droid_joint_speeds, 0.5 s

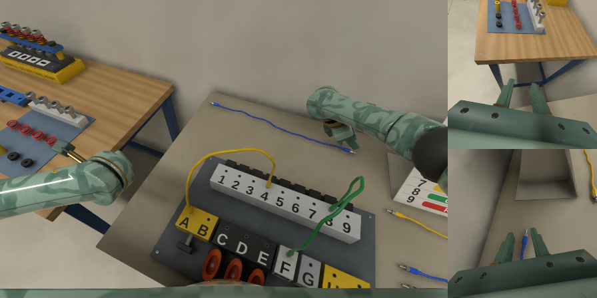R joints 68 28 -86 51 80 -118 -13, 542 -423 58, -9 -70 -70, -99 12 0, 34. L joints 48 53 -76 133 75 -149 -4, 386 309 127, 48 52 -71, 74 -68 0, 34. Torso joints 416. Base. Head 0 53. Camera 115 0 584, 60 0 -80, 0 -100 0

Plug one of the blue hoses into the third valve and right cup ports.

[-0.10, -0.18, -0.03, -0.41, -0.20, 0.38, -0.26, 0.69, 0.00, 0.00, 0.00, 0.00, 0.00, 0.00, 0.00, 0.69, 0.000, 0.000, 0.000, 0.000, 0.00, 0.00]
